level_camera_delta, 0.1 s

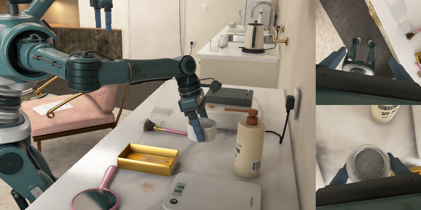R 141 420 952, 32 94 -10, -30 0 -95, 89. L -216 154 1373, 0 100 0, 46 0 -89, 110. Camera 1410, 0 33 94, 100 0 0

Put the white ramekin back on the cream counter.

R518510505500500499490 L500500500
